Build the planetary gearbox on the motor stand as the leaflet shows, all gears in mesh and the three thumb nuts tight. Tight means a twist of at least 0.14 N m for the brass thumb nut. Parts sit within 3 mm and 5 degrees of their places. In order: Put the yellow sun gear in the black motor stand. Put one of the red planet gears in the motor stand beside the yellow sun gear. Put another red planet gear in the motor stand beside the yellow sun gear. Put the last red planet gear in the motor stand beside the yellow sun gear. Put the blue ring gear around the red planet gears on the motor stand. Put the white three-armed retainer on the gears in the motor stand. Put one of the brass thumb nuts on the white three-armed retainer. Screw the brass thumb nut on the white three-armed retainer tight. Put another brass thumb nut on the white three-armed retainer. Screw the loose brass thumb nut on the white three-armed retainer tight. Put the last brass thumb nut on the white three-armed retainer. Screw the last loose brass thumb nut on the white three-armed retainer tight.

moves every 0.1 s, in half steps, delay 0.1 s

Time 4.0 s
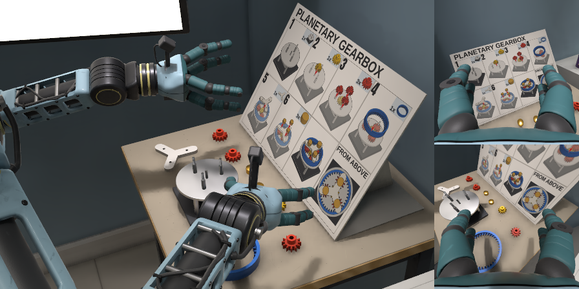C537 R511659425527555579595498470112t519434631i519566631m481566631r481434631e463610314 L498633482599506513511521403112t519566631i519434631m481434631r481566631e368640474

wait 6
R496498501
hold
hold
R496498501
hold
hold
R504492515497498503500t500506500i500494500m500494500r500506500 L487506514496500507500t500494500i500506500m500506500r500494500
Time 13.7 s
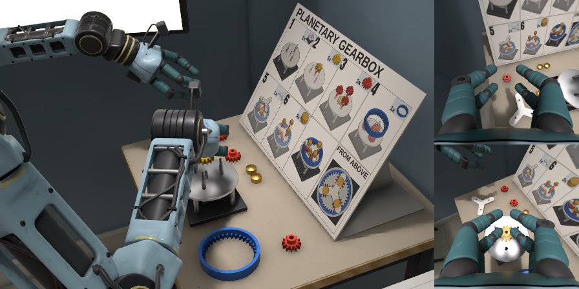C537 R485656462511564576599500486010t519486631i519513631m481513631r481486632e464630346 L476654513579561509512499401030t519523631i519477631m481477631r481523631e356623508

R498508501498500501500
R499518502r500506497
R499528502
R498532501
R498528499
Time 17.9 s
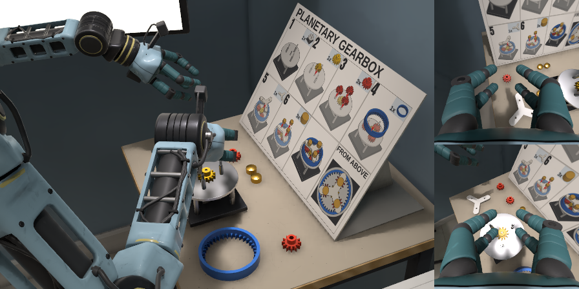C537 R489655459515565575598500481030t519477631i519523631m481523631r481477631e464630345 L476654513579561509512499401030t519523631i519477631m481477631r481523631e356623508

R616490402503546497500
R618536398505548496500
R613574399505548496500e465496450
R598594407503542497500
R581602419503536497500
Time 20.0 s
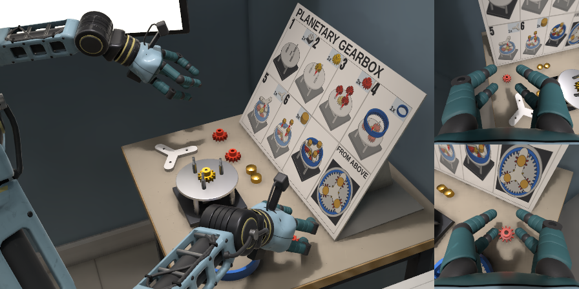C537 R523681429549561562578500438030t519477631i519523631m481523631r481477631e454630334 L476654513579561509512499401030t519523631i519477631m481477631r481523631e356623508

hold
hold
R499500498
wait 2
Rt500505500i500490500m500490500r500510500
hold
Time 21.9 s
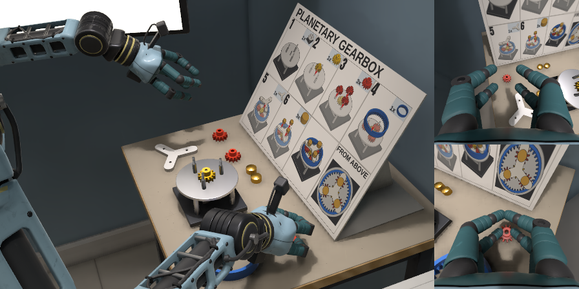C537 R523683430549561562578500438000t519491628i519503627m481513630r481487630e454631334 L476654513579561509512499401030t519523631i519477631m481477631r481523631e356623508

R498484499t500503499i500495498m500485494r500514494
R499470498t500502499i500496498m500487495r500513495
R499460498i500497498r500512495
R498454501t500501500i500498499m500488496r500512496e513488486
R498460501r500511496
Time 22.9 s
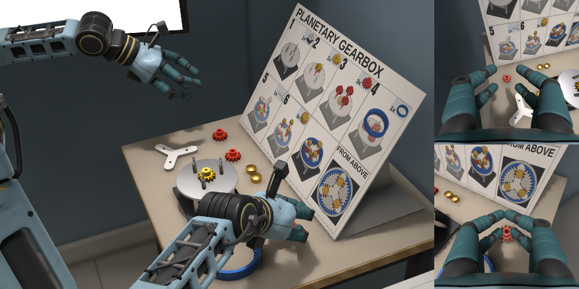C537 R523674430549561562578500438000t519490629i519505628m481514631r481486631e456629332 L476654513579561509512499401030t519523631i519477631m481477631r481523631e356623508

hold
R498496499m500498499
R493490504502498499500r500503499
R484482509m500497499
R467466522501494498500m500497499
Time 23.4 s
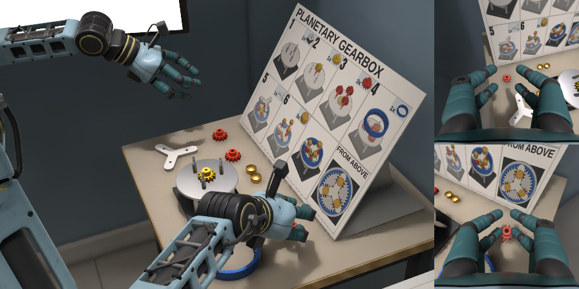C537 R522674430549561562578500438010t519487631i519513631m481515632r481485632e456629332 L476654513579561509512499401030t519523631i519477631m481477631r481523631e356623508

R451450533501492498500r500503499
R432432545501490498500m500496498
R419420552503488497500
R410416557503486497500r500504499
R406420558505486496500e488514522
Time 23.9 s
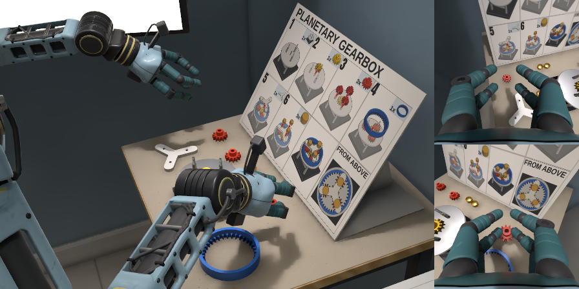C537 R513664437547560565582499442010t519487631i519513631m481514631r481486632e453630332 L476654513579561509512499401030t519523631i519477631m481477631r481523631e356623508

R399432560507486496500r500504498e483518528
R395450561507486496500m500496499
R398482558506486498500r500504498
R410510551504486499500m500495498
R431526536
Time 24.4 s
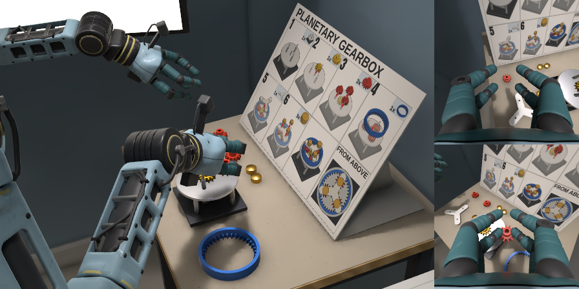C537 R493652449542556571587499450010t519487631i519513631m481515631r481486631e449634338 L476654513579561509512499401030t519523631i519477631m481477631r481523631e356623508

R455528523500494500500
R476518509500496500500
R488508503m500495499r500505499
hold
hold
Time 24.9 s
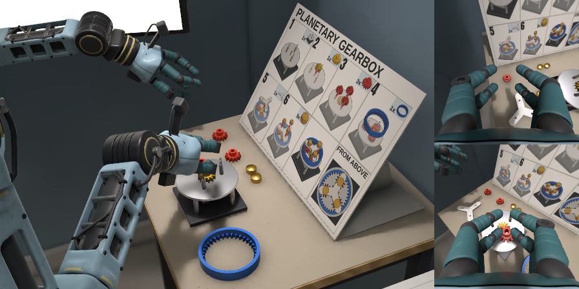C537 R484656454539556573589499454010t519487631i519513631m481514631r481486631e444636341 L476654513579561509512499401030t519523631i519477631m481477631r481523631e356623508

Rm500494498r500505498
Rm500494498
hold
Rr500506498
hold
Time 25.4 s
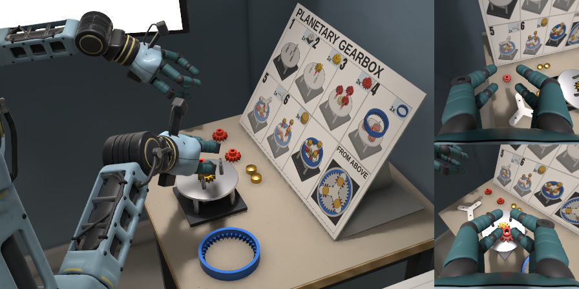C537 R484656454538556573589499454010t519487631i519513631m481514631r481486631e444636341 L476654513579561509512499401030t519523631i519477631m481477631r481523631e356623508

hold
hold
Rm500493498
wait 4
R499504498502504499500m500493497r500507498
R499508498504508499500
R499512498504508499500
R499514498
R499514498
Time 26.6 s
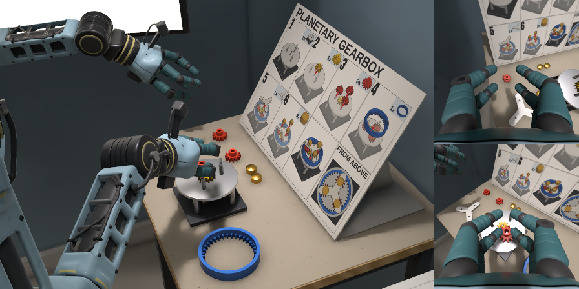C537 R484658454541555573587499451010t519487631i519513631m481513631r481486631e442637341 L476654513579561509512499401030t519523631i519477631m481477631r481523631e356623508

R499516498
R498516499
R498514499r500508497
R497512497
R499508498
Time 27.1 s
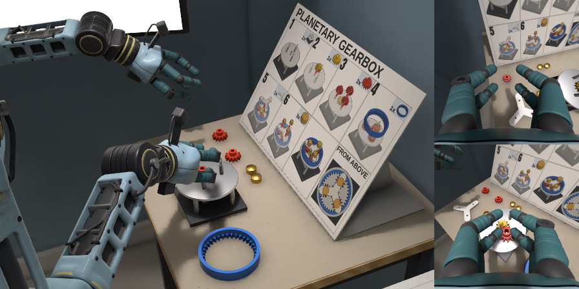C537 R484661454541554573587499451010t519487631i519513631m481514631r481486631e440637341 L476654513579561509512499401030t519523631i519477631m481477631r481523631e356623508

hold
R499502498
hold
Rr500508497
Rm500492497
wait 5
Rr500509497
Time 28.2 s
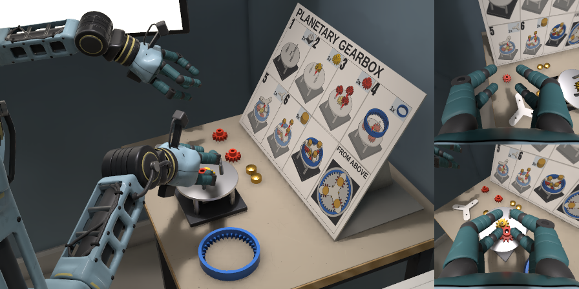C537 R484662454541554573587499451010t519487631i519513631m481514631r481486631e440637341 L476654513579561509512499401030t519523631i519477631m481477631r481523631e356623508

hold
R499498498502500499500
R499500498504500499500
hold
R499504496504498499500
R499504498
R498506499
R498508499500500500500r500509496
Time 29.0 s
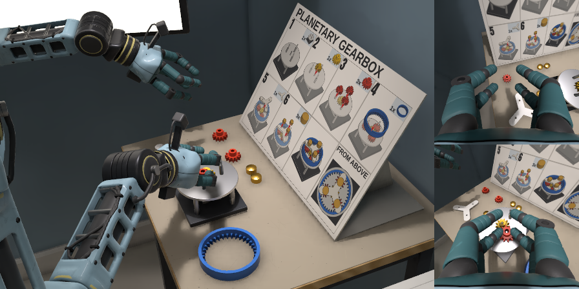C537 R484662454541553574587500452010t519487631i519513631m481514631r481486631e440637340 L476654513579561509512499401030t519523631i519477631m481477631r481523631e356623508

R498510499m500491497
R499510498
R499510498
R499510498
R499512498r500509497e504498499
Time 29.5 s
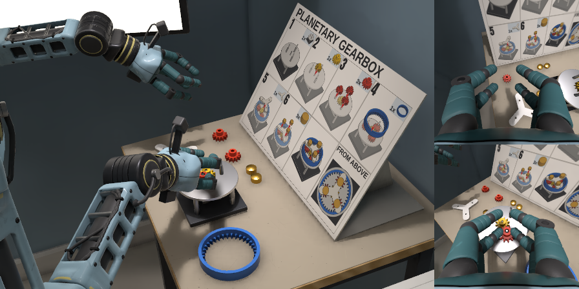C537 R484664454541553574588500452010t519487631i519513631m481514631r481487631e439637340 L476654513579561509512499401030t519523631i519477631m481477631r481523631e357623508

R499512498
R499512498
R499510498
R499510498
R500508500
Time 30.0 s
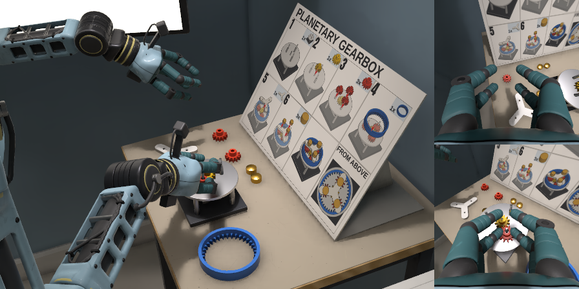C537 R484666454541553574587500452010t519487631i519513631m481514631r481486631e439637340 L476654513579561509512499401030t519523631i519477631m481477631r481523631e357623508

hold
hold
hold
Rt500493500i500507500m500498497r500502498 L510512499499500502500
R499500498t500492500i500508500m500501498r500500498 L523528500499498502500
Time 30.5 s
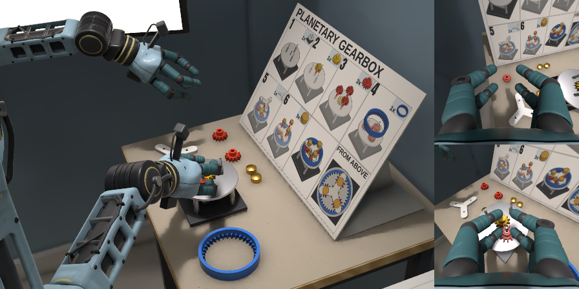C537 R484667454541553574588500452010t519487631i519513631m481514631r481486631e439637340 L476654513579561509512499401030t519523631i519477631m481477631r481523631e357623508

R500486500m500502498r500498498 L547554503498496507500
R501468496m500503499r500497499 L563576503498496509500
R513444480501506502500m500504499r500496499 L570582503499496513500
R530432458497512505500m500505501r500495501 L567578502499496513500
R555440424494522508500e521482459 L552560500499496511500
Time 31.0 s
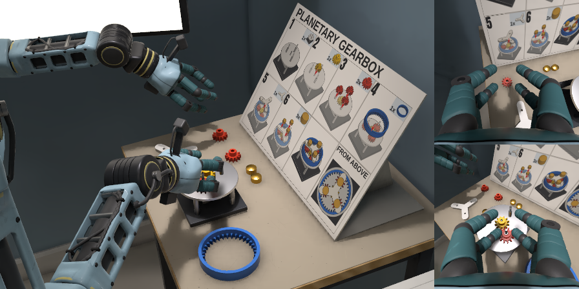C537 R484664454542553574587500451026t519479631i519521631m481517629r481483629e440637340 L485665514576564510514499401030t519523631i519477631m481477631r481523631e367628505

R580454396493530510500m500503502r500497502e524474445 L535542498500498508500
R595472375489536512500r500498501e524468437 L518522497
R599482368486538510500e520466440 L508510498
R592490372486536508500
R581496383486534508500
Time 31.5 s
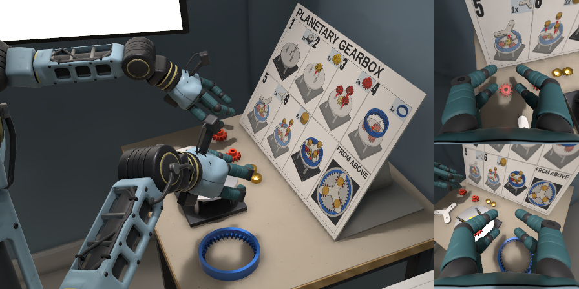C537 R499655434550560562576503436026t519479631i519521631m481521631r481479631e444631330 L492674514572569511516499401030t519523631i519477631m481477631r481523631e377631502

R563498409487526506500
R544500435491520505500
R525500464494512502500
hold
hold
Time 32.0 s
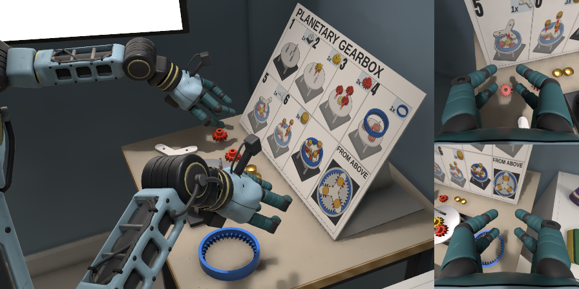C537 R512655417557566549565501424026t519479631i519521631m481521631r481479631e445627323 L492674514572569511516500401030t519523631i519477631m481477631r481523631e377631502

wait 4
L498498501
hold
hold
L496512501
L496526501
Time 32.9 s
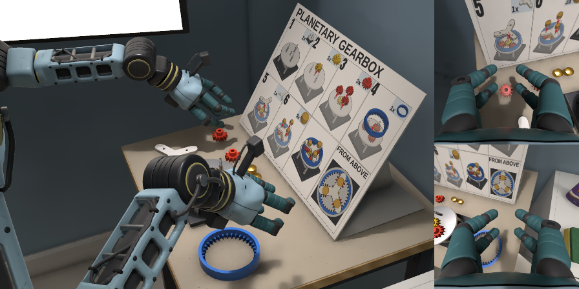C537 R512655416558567547564500423026t519479631i519521631m481521631r481479631e445627323 L492674514572569511516500401030t519523631i519477631m481477631r481523631e377631502

L496536499
L496538499e503502495
L496532499e503502497
L496526499e503500497
L498518501e503502497
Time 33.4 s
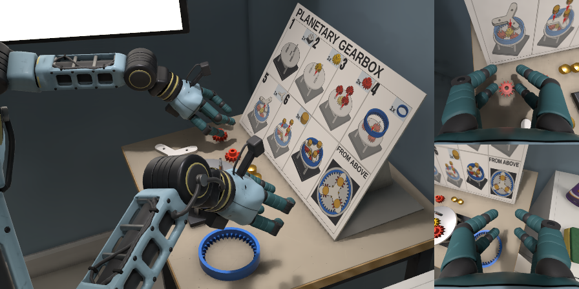C537 R512655416558567547564500423026t519479631i519521631m481521631r481479631e445627323 L492680514572568511516500401030t519523631i519477631m481477631r481523631e377631501

L498512501e503502497
Le502502499
hold
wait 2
Lt500495500i500506500m500506500r500495500
hold
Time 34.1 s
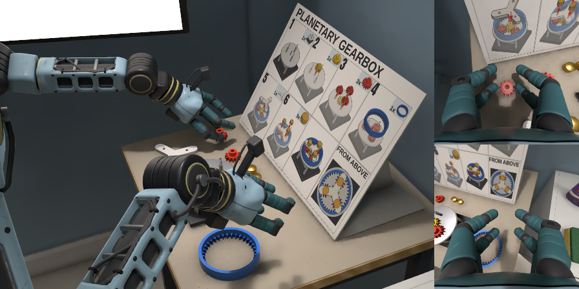C537 R512655416558567547564500423026t519479631i519521631m481521631r481479631e445627323 L492683514572569511516500401030t519523631i519477631m481477631r481523631e377632501

Lt500495500r500494500
Lt500495500i500506500m500506500r500494500
Lt500495500r500495500
Lt500494498i500509497m500509497r500491497
Lt500499500i500502500m500502500r500498500
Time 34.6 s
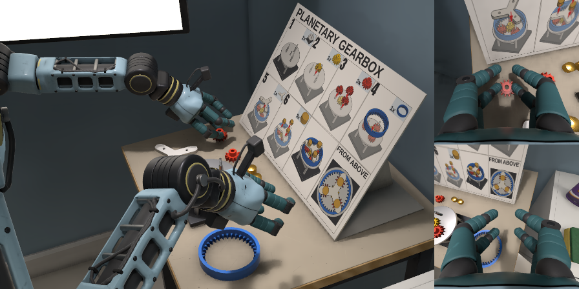C537 R512655416558567547564500423026t519479631i519521631m481521631r481479631e445627323 L492683514572569511516500401014t519515631i519485631m481484631r481516631e377632501

Lt500500501r500498500
Lt500501501m500502500r500498500
L498494499m500503499
L498488499r500497499
L498476499m500504499
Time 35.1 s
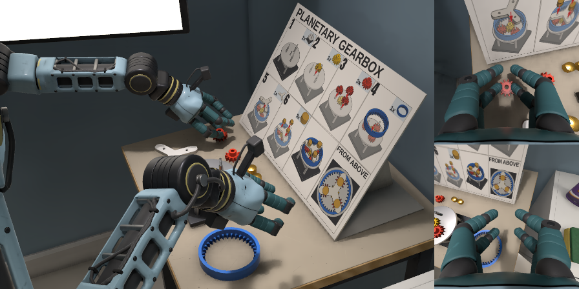C537 R512655416558567547564500423026t519479631i519521631m481521631r481479631e445627323 L492682514572569511516500401010t519513631i519487631m481485632r481515632e377632501

L498466499r500496499
L498458501m500504499
L498456501m500505499
L498466501m500505498r500496499
hold
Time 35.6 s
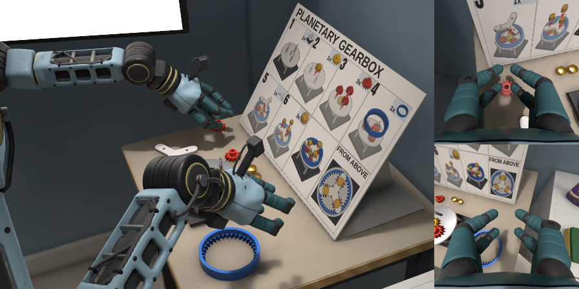C537 R512655416558567547564500423026t519479631i519521631m481521631r481479631e445627323 L492675514572569511516500401010t519513631i519487631m481486632r481515632e376631502

hold
L499496498r500495498
hold
hold
Lr500495498
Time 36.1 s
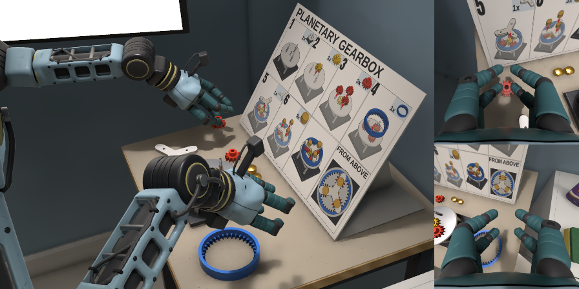C537 R512655416558567547564500423026t519479631i519521631m481521631r481479631e445627323 L492674514572569511516500401010t519513631i519487631m481486631r481514631e376631502

L499498498m500505498r500494498
L500490492500498500500
L501478481
L504456462501496498500
L506434442501494496500e507510481
L509414421503492495500m500506498r500494498e513516471
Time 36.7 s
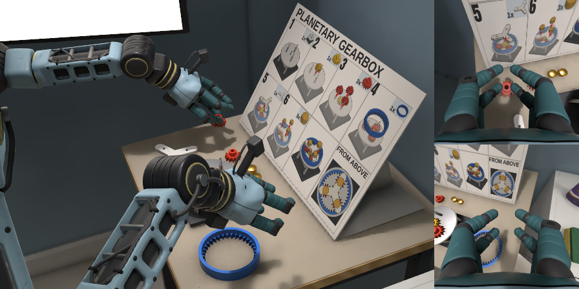C537 R512655416558567547564500423026t519479631i519521631m481521631r481479631e445627323 L492670511572568512517500401010t519513631i519487631m481486631r481514631e376631501

L510404404502490493500e522520460
L507408388502488493500e528526444
L506420376502486493500r500493498e532528430
L503446364502484493500e530528416
L499474357502484493500e526528407
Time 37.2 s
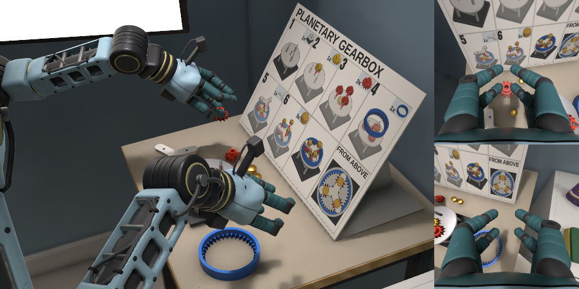C537 R512655416558567547564500423026t519479631i519521631m481521631r481479631e445627323 L494653490574565519524500403010t519513631i519487631m481486631r481514631e380635493

L496504364500486494500e515522408
L495524381501488496500e508518419
L494532412499492498500m500507498
L495528439500494500500r500493497
hold
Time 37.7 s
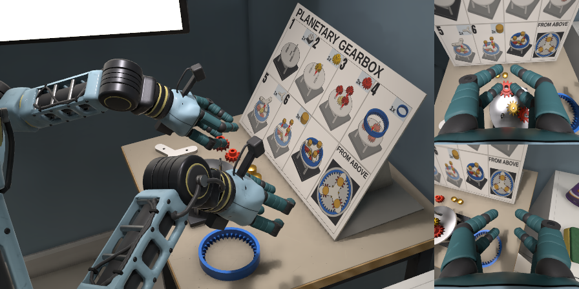C537 R512655416558567547564500423026t519479631i519521631m481521631r481479631e445627323 L494655467573563526533500406010t519513631i519487631m481486631r481514631e383640476

L498508484
hold
hold
L496500501
hold
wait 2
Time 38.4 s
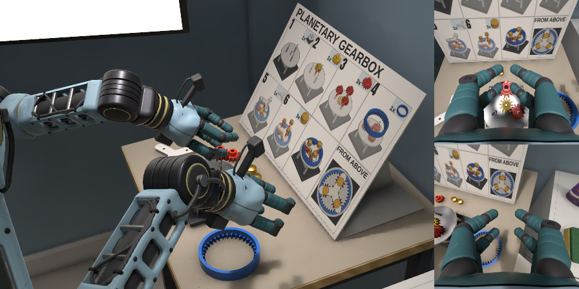C537 R512655416558567547564500423026t519479631i519521631m481521631r481479631e445627323 L493657464573563527534500406010t519513631i519487631m481486631r481514631e383640473

L496502501500496494500m500508498
L492504502499492488500
L492508502m500508497
L494510502
L496512501
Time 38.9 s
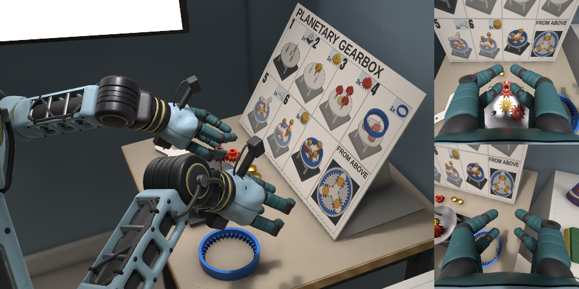C537 R512655416558567547564500423026t519479631i519521631m481521631r481479631e445627323 L493657464575560529537498407010t519513631i519487631m481486632r481513631e381640472

L498516501
L498516501
L498516501
L498512501r500493498
L498508501
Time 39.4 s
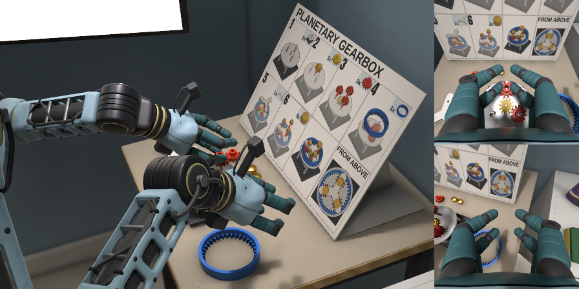C537 R512655416558567547564500423026t519479631i519521631m481521631r481479631e445627323 L493660464575559529537498407010t519513631i519487631m481487631r481514631e380640472

hold
hold
hold
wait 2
L496502499505492495500m500508496r500492497
L495506497507486490500
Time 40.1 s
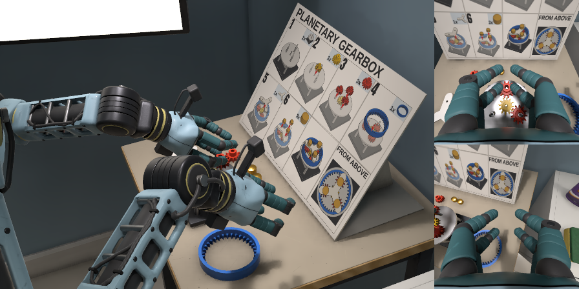C537 R512655416558567547564500423026t519479631i519521631m481521631r481479631e445627323 L493661464575559529537498407010t519513631i519487631m481487631r481514631e380640472

L495508497507486490500
L495506497
L496506499
L496508499
L498510501m500508497
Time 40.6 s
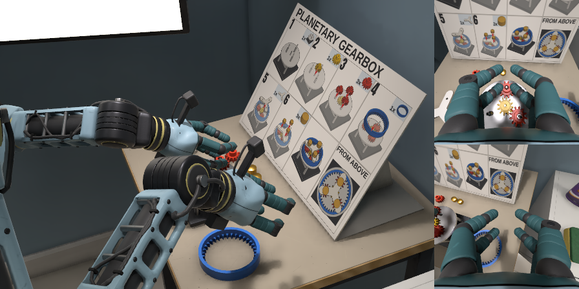C537 R512655416558567547564500423026t519479631i519521631m481521631r481479631e445627323 L493663464576555536543499410010t519513631i519487631m481487631r481514631e379641469

L498510501
L498510501m500508498
L498510501
L498510501r500491497
L498510501
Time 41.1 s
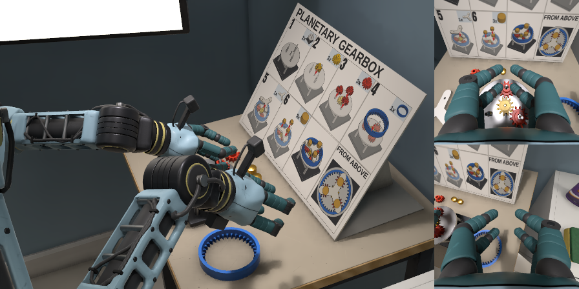C537 R512655416558567547564500423026t519479631i519521631m481521631r481479631e445627323 L493665464576555536543499410010t519513631i519487631m481487631r481514631e379641469

L496510499m500508497e502500506
L496510499r500492497
L498510501
L498510501
hold
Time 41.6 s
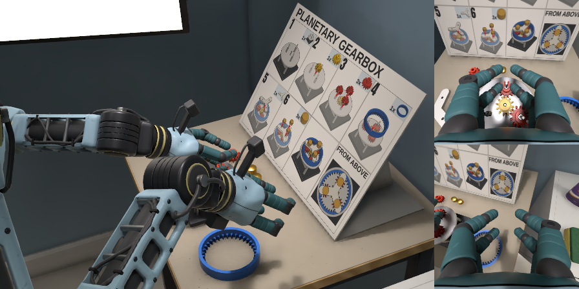C537 R512655416558567547564500423026t519479631i519521631m481521631r481479631e445627323 L493667464576554536543499410010t519513631i519487631m481486631r481513631e379641469

hold
hold
Lt500506500i500494500m500503497r500498498
Lt500510500i500490500m500497498r500504498
Lm500495498r500506498
Lm500494499r500507499
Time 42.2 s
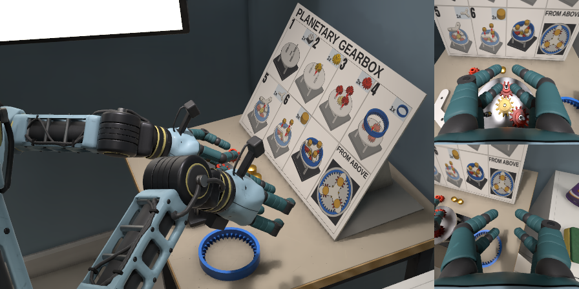C537 R512655416558567547564500423026t519479631i519521631m481521631r481479631e445627323 L493667464576554536543500410019t519518631i519483631m481486630r481514630e379641469

Lm500493500r500507501
R498498499 Lm500494501r500506502
L498496501r500505502
L498484501m500498502
L499464502r500501501
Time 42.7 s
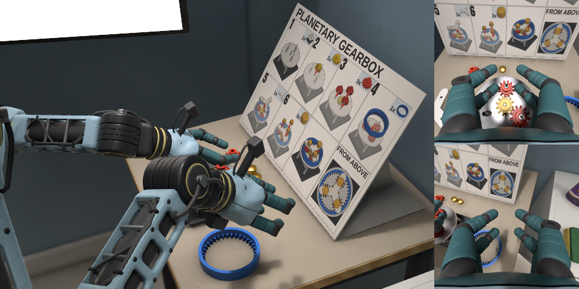C537 R512655416558567547564500423026t519479631i519521631m481521631r481479631e445627323 L493668464576555536543499410030t519523631i519477631m481478630r481522631e379641469

L506432513499504504500
L515408529501510510500e532496526
L525402557500522515500e542490559
L528416584498534515500
L519450603495546512500
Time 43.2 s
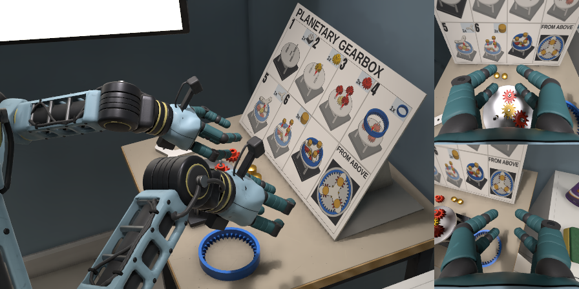C537 R512655415558566548564500423026t519479631i519521631m481521631r481479631e445627323 L495656468575558533539501408030t519523631i519477631m481477631r481523632e382640472

L508486608494550508500
L501534606493550504500
L499578598494548502500
L500608581496538501500
L502618560498528501500e486474554
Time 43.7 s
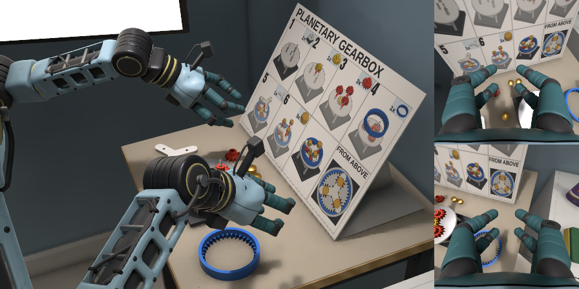C537 R512655416558567547564500423026t519479631i519521631m481521631r481479631e445627323 L498655486577564506508500400030t519523631i519477631m481477631r481523632e381635494

L502602537500518500500
L500576521
L496546509
L497522503500502500500
hold
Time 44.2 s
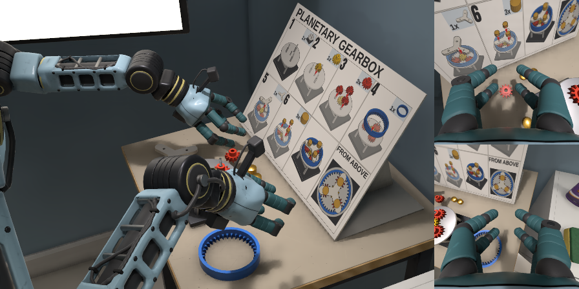C537 R512655416558567547564500423026t519479631i519521631m481521631r481479631e445627323 L499673494577564495494499400030t519523631i519477631m481477631r481523632e380631500

hold
hold
hold
L498512501
L500524500
L499534498
